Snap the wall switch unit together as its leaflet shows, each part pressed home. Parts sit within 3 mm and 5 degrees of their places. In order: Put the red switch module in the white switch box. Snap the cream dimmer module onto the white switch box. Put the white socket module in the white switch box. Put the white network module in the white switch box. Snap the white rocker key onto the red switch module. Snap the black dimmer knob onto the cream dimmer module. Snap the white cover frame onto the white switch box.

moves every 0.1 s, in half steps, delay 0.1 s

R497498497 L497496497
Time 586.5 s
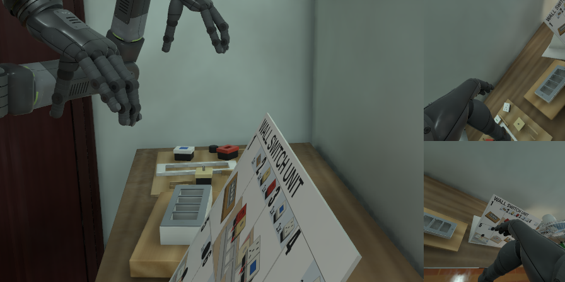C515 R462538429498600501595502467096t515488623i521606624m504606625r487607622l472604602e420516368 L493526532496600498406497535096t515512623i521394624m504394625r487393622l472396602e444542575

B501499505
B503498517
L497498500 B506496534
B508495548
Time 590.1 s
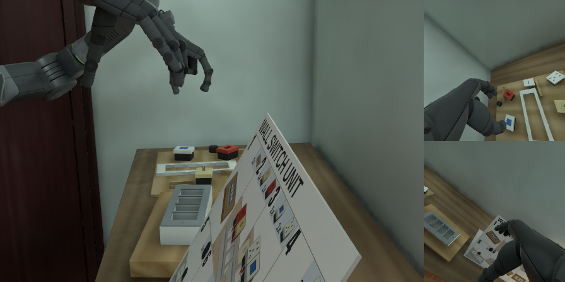C515 R477525425498600501600502506096t515488623i521606624m504606625r487607622l472604602e439505355 L492557582498600495412496453055t515487625i524418626m506416625r490460565l479461559e403547591

R498482460 L565580529501464499500l500500501
R498492485 L561578528501464499500
L554576524501468499500
L545568519501476499500
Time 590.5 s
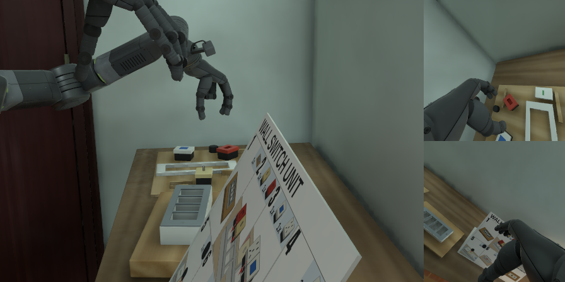C515 R477523418497600500600503506096t515488623i521606624m504606625r487607622l472604602e435507349 L506574588500600495427497432060t515490625i524416626m506416625r490460566l478461560e413553587

R499498499 L530552511501484499500
L519536506501490499500
L509522502
L503512500
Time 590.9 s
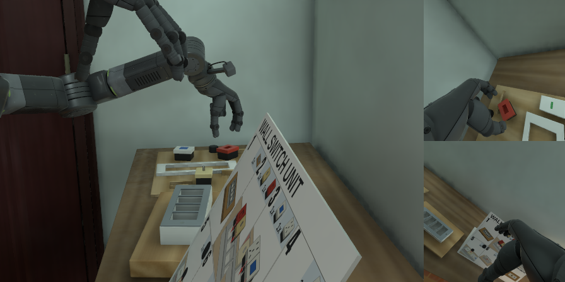C515 R477523418497600500600503506096t515488623i521606624m504606625r487607622l472604602e435507350 L512585591501600495434497425060t515491625i524416626m506416625r490460566l478461560e418557583

hold
hold
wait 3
R496498496 L497494497
L496494496
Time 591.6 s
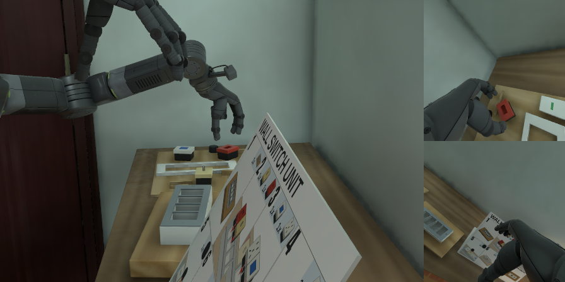C515 R477523418497600500600503506096t515488623i521606624m504606625r487607622l472604602e435507350 L513586591501600496434497425060t515491625i524416626m506416625r490460566l478461560e419558583

hold
hold
hold
L501518499
L504538498499500501500
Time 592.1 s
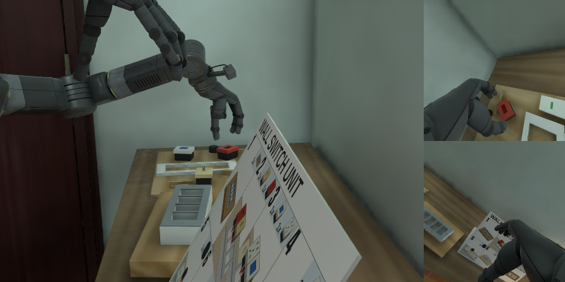C515 R477523418497600500600503506096t515488623i521606624m504606625r487607622l472604602e435507349 L512586591501600496434497424060t515491625i524416626m506416625r490460566l478461560e418558583

L504542498
L501530499
L499518499
R497496497 L499510499
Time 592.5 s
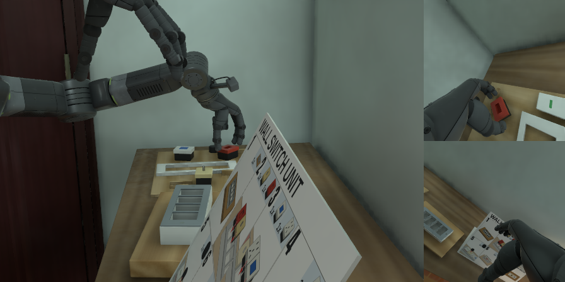C515 R477523418497600500600503506096t515488623i521606624m504606625r487607622l472604602e435507349 L513594591500600495435496425060t515491625i524416626m506416625r490460566l478461560e418561583

L497504500
hold
hold
hold
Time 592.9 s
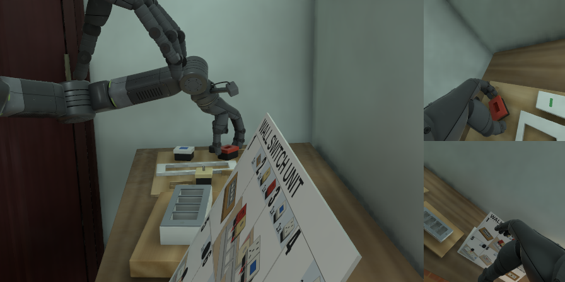C515 R477522418497600500600503506096t515488623i521606624m504606625r487607622l472604602e435506349 L513596591500600495434496425060t515491625i524416626m506416625r490460566l478461560e418562583

Lt500494500i500505500m500506500
Lt500489500i500511500m500511500
Lt500488500i500512500m500512500
Lt500498500i500501500m500501500r500500499
Lt500493499i499501499m500502499r500500498l501500498
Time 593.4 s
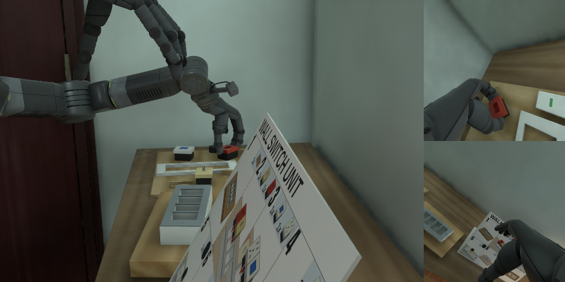C515 R477522418497600500600503506096t515488623i521606624m504606625r487607622l472604602e435506349 L513596591500600495435496425044t515484625i524425626m506425626r490460566l478461560e418562583

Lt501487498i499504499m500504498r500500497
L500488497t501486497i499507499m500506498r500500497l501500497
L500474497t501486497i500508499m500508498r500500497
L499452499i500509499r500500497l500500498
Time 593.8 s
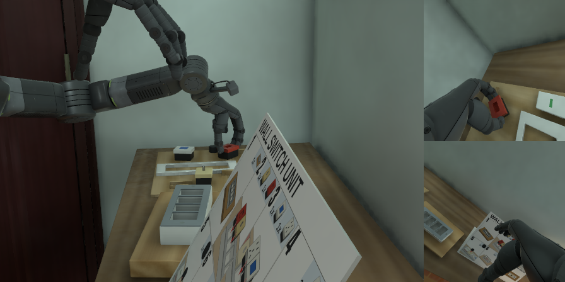C515 R477522418497600500600503506096t515488623i521606624m504606625r487607622l472604602e435506349 L513594591500600495435496425042t515481624i523424625m506424625r490460563l479461557e418561583

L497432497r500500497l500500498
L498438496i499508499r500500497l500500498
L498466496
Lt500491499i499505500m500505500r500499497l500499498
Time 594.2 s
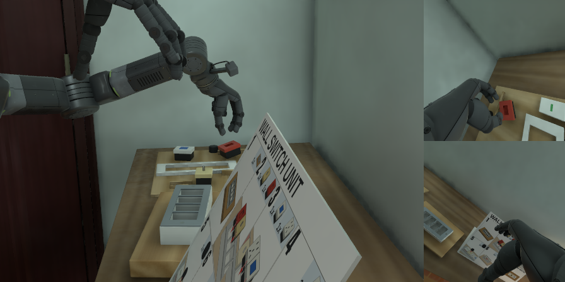C515 R477522418497600500600503506096t515488623i521606624m504606625r487607622l472604602e435506349 L513583591501600495435497425025t516471622i523431624m506431623r491460560l479461554e420558582

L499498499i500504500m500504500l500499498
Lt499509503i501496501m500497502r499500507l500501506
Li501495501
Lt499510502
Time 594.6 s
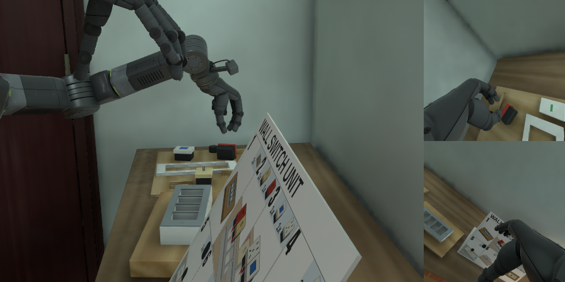C515 R477522418497600500600503506096t515488623i521606624m504606625r487607622l472604602e435506349 L513583591500600495435496425024t515471623i523432625m506432625r490460562l479461556e420558582

Lr500500502
L499496499
hold
hold
L499496499
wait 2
Lt500501500i500498500
Lt500509501i499489502m499509494
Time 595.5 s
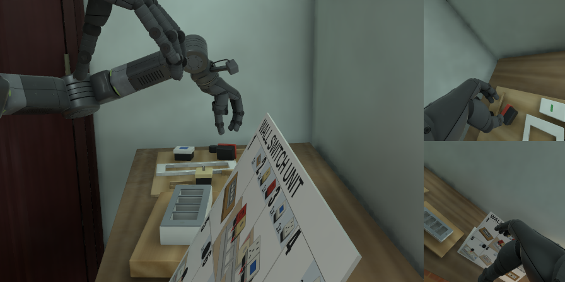C515 R477522418497600500600503506096t515488623i521606624m504606625r487607622l472604602e435506349 L513583591500600495435496425033t515477624i524429626m506429625r490460566l479461560e420558582

Lt500519502i497477502m499520479
Lt500529500i495472499m500526461
Lt501523498i495478496m501517462
Lt500516496i494488496
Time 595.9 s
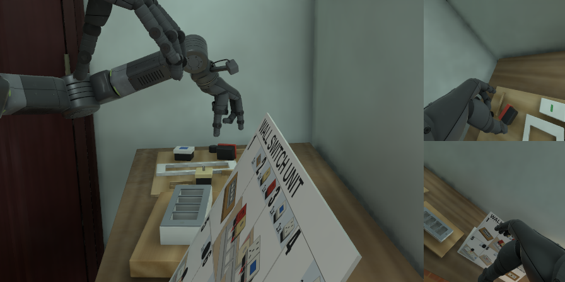C515 R477522418497600500600503506096t515488623i521606624m504606625r487607622l472604602e435506349 L514583591500600495435496425058t515501626i520403627m505454594r490460566l479461560e420558582

Lt500508498m501501490
Lm500500494
Lm500500495
hold
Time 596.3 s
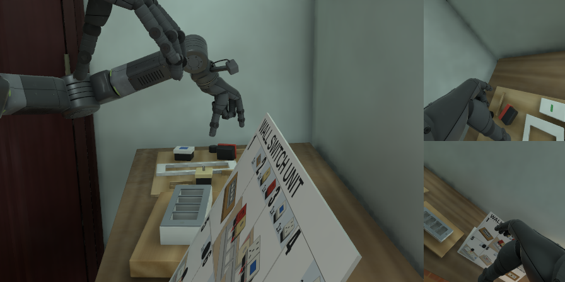C515 R477522418497600500600503506096t515488623i521606624m504606625r487607622l472604602e435506349 L514583591500600495435496425072t515512623i515395624m506457576r490460566l479461560e420558582

hold
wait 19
L499494499501508499500t500490502i500511502
L499494499500518497500t500484502i500517502
L496496499496528496500t500485501i500516501
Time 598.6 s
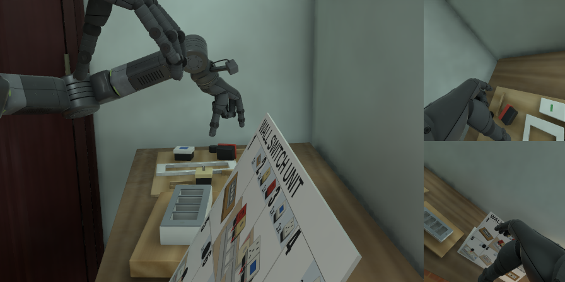C515 R477522418497600500600503506096t515488623i521606624m504606625r487607622l472604602e435506349 L514583591501600495433497426068t515511623i515397624m506457574r490460566l479461560e420558582

L494498500494534495500t500489500i500505500
L497498500494538495500t500498500i500504500
L499500501494538495500t500499500i500501500
L499500501494538497500t500496500i500506500m500500499l500500499
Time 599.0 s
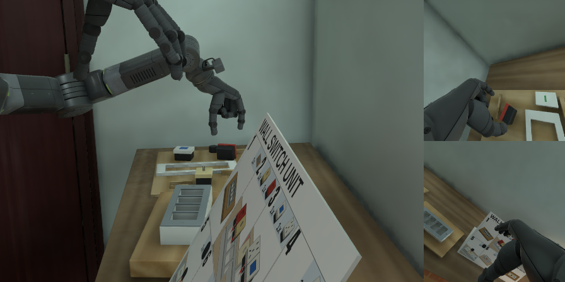C515 R477522418497600500600503506096t515488623i521606624m504606625r487607622l472604602e435506349 L513583591502600492418497443045t515495625i515411626m506457574r490460566l479461560e415558585

L499500501494538497500t500500499i500501500m500499500l500499500
L499500501493538496500t500499500i500502500
L497500500493538496500t500499500i500499500m500500501
L497498500493536496500
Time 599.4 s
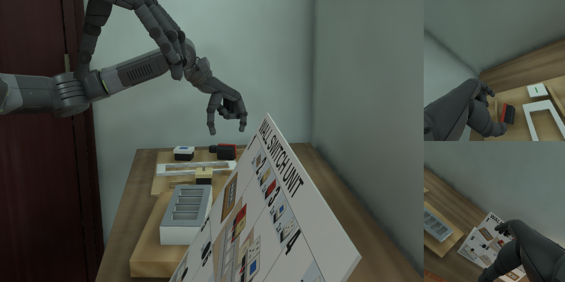C515 R477522418497600500600503506096t515488623i521606624m504606625r487607622l472604602e435507349 L513584591501599487405497469043t515494624i515415626m506456574r490460566l478461559e412558586

L497498500493536499500t500499500l500501500
L497500500493538499500
L500502500493538499500
L500502500493538499500
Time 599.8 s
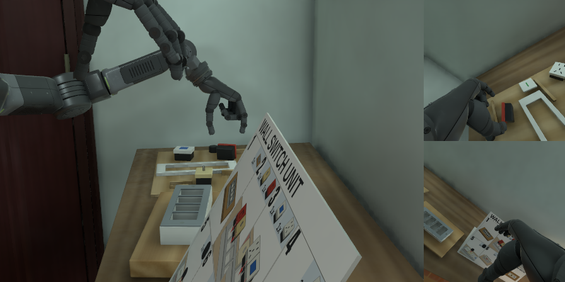C515 R477522418497600500600503506096t515488623i521606624m504606625r487607622l472604602e435507349 L512584591498598481400497495042t515492625i515415626m506457575r490460566l478461560e414558585

L499502499493538502500
L499500499494534500500
L499502499496528502500
L497504500497520500500
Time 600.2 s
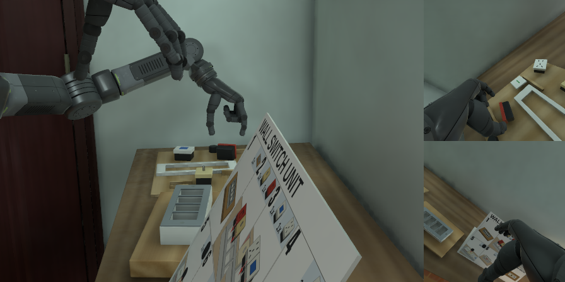C515 R477522418497600500600503506096t515488623i521606624m504606625r487607622l472604602e435507349 L512585591492597477402497522042t515492625i515415626m506457575r490460566l478461560e422557582

L497506497497514500500
L497504497500508500500
L499502499500504500500
L499500499
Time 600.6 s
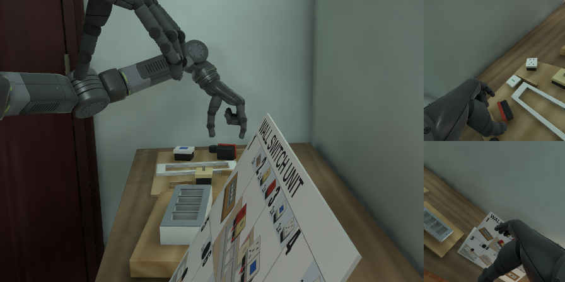C515 R477522418497600500600503506096t515488623i521606624m504606625r487607622l472604602e435507349 L511586591489597476406498533042t515492625i515415626m506457575r490460566l478461560e426555579

hold
hold
hold
L499518499501498501500
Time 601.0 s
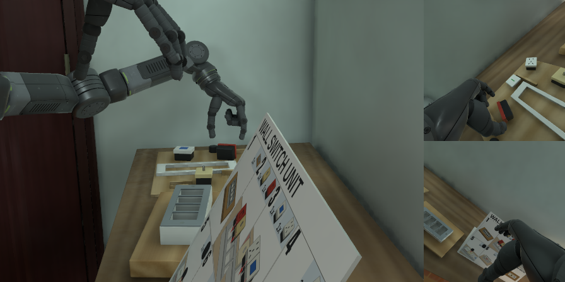C515 R477522418497600500600503506096t515488623i521606624m504606625r487607622l472604602e435506349 L511587591489597476406498533042t515492625i515415626m506457575r490460566l478461560e426555579

L498538496503498503500
L500542494503498503500
L501530496
L498518496
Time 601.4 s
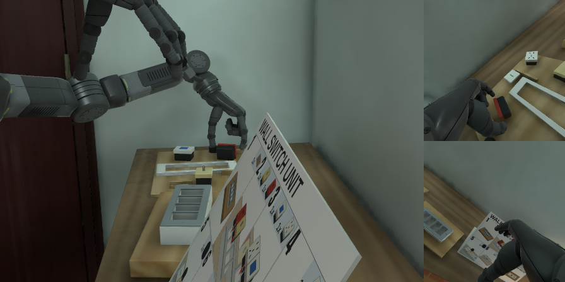C515 R477522418497600500600503506096t515488623i521606624m504606625r487607622l472604602e435507349 L511594591488597478405496532042t515492625i515415626m506457575r490460566l478461560e426558578

L497510497
hold
hold
hold
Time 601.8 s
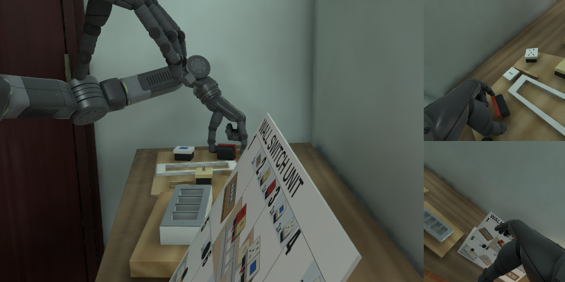C515 R477522418497600500600503506096t515488623i521606624m504606625r487607622l472604602e435506349 L511597591488597478405496532042t515492625i515415626m506457575r490460566l478461560e425560578

Lt500496500i500505500
Lt500490500i500511500
Lt500489500i500511500
Lt500490500i500506500
Lt500497500i500503500
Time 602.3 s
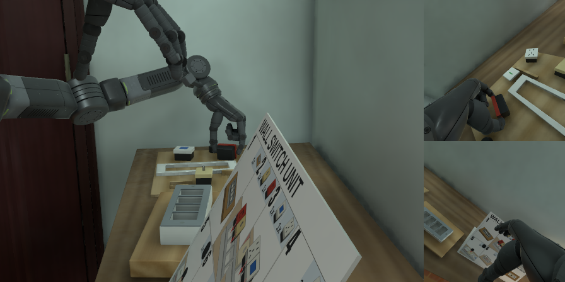C515 R477522418497600500600503506096t515488623i521606624m504606625r487607622l472604602e435506349 L511597591488597478405496532028t515484625i515424626m506457575r490460566l478461560e425560578

Lt500499499i500506499m500500499
Lt501495499i501511498m500500497r500500497l501499498
Lt500491499i501513498
L499492499i501510498m500500497r500500497l501499497
L499480499t501487498i501511498m500500497r500500497
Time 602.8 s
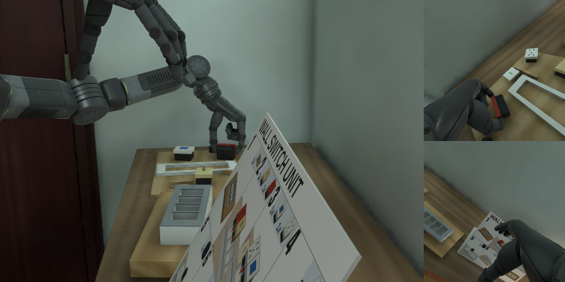C515 R477522418497600500600503506096t515488623i521606624m504606625r487607622l472604602e435506349 L511597591488597478405496532028t515485624i515427625m506457572r490460564l479461558e425560578

L498470496t501486498m500500497l500500498
L498464496m500500497r500500497l500500498
L497468497t501488498i501512498m500500497l500500498
L497476500m500500497r500499497l500499498
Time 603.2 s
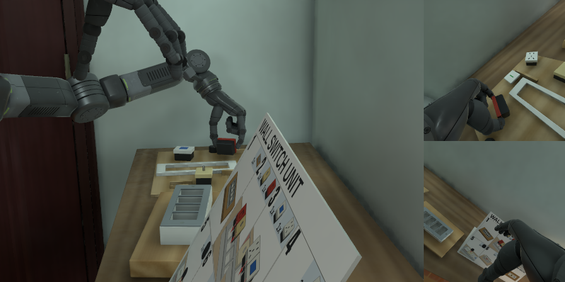C515 R477522418497600500600503506096t515488623i521606624m504606625r487607622l472604602e435506349 L512592591488597478405496532027t515484624i515427625m506457569r490460561l479460555e426558578

hold
L499492499m500500497r500499498l500499498
hold
hold
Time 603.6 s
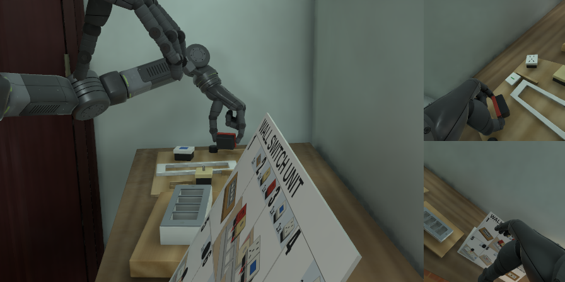C515 R477522418497600500600503506096t515488623i521606624m504606625r487607622l472604602e435506349 L511589591488597478405496532027t515484624i514427625m506456565r490459558l478459553e426557579

Li502512498m500499499r500499499l500499498
L497498497501500499500
L496496496508498497500e479502514
L494494495518498495500r500499499
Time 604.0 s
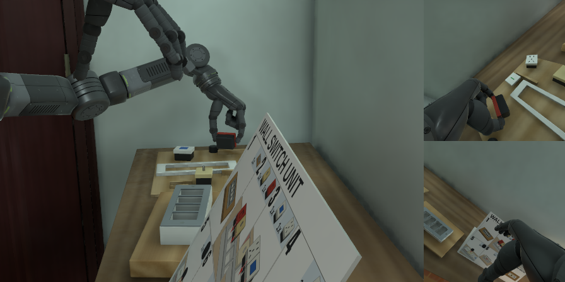C515 R477522418497600500600503506096t515488623i521606624m504606625r487607622l472604602e435506349 L511589591489597479405496532027t515484624i515427625m506456563r490458556l478458551e426557579

L490492493526496492500
L490496491532496489500
L490498491535496488500
L491498489535496488500
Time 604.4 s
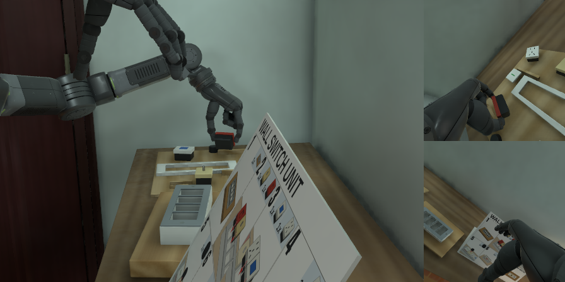C515 R477522418497600500600503506096t515488623i521606624m504606625r487607622l472604602e435506349 L510589591495600499404496529027t515484624i515427625m506456563r490457556l478458550e417558584

L490498491535496488500
L490500491536496490500
L491500492536496490500
L491500492536496490500
